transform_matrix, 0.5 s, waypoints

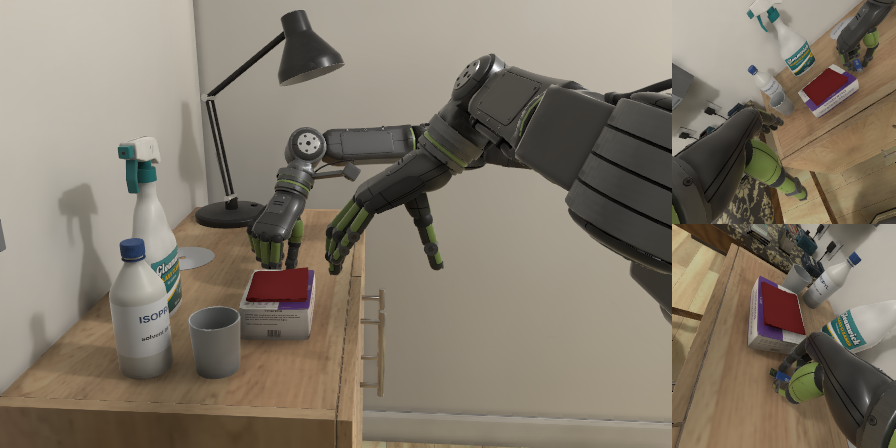R 632 -198 19, -1 0 -100, 42 91 0, 5, tips 15 32 124, 16 59 126, 6 44 67, -10 40 59, -21 40 54. L 467 44 150, 0 0 -100, -100 0 0, 96, tips 15 12 123, 21 -106 124, 4 -106 125, -13 -107 122, -28 -104 102. Camera 484 678 405, 6 -95 -32, -100 -7 0
right matrix: -0.908 0.418 -0.014 0.632 0.418 0.909 0.005 -0.198 0.014 -0.002 -1.000 0.019; gripper: 0.005; thumb: 0.015 0.032 0.124; index: 0.016 0.059 0.126; middle: 0.006 0.044 0.067; ring: -0.010 0.040 0.059; little: -0.021 0.040 0.054
left matrix: 0.001 -1.000 -0.003 0.467 -1.000 -0.001 0.001 0.044 -0.001 0.003 -1.000 0.150; gripper: 0.096; thumb: 0.015 0.012 0.123; index: 0.021 -0.106 0.124; middle: 0.004 -0.106 0.125; ring: -0.013 -0.107 0.122; little: -0.028 -0.104 0.102

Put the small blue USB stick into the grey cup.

right matrix: -0.705 0.703 -0.093 0.636 0.694 0.711 0.112 -0.180 0.145 0.014 -0.989 0.098; gripper: 0.000; thumb: 0.017 0.048 0.119; index: 0.018 0.045 0.121; middle: 0.006 0.044 0.064; ring: -0.010 0.042 0.057; little: -0.021 0.041 0.051
left matrix: 0.001 -1.000 -0.002 0.467 -1.000 -0.001 0.000 0.044 0.000 0.002 -1.000 0.150
